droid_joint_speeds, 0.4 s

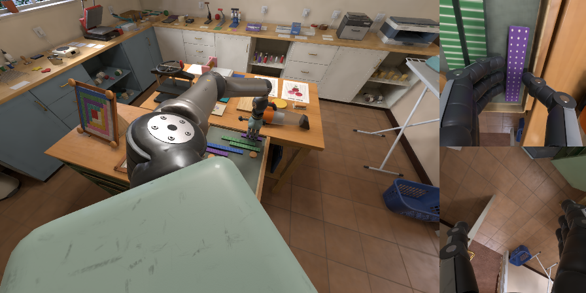R joints -3 135 20 123 -72 44 50, 391 -358 442, 0 0 -100, 0 100 0, 126, tips 0 -75 145, 23 74 147, 0 74 147, -23 74 147. L joints 67 57 -85 56 -70 -3 -45, 540 545 37, 1 1 -100, 69 72 2, 25, tips 0 22 145, 23 -20 146, 0 -20 147, -23 -20 146. Torso joints 866. Base. Head 64 52. Camera 86 68 727, 27 55 -79, 90 -44 0

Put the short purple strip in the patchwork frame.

[0.00, 0.00, 0.00, 0.00, 0.00, 0.00, 0.00, 0.00, 0.000, 0.000, 0.000, 0.000, 0.000, 0.000, 0.000, 0.000, 0.000, 0.000, 0.000, 0.000, -0.04, 0.02, 0.01, 0.05, 0.04, -0.01, 0.03, 0.81, 0.000, 0.000, 0.000, 0.000, 0.000, 0.000, 0.000, 0.000, 0.000, 0.000, 0.000, 0.000, 0.000, 0.000, 0.000, 0.000, 0.00, 0.00]
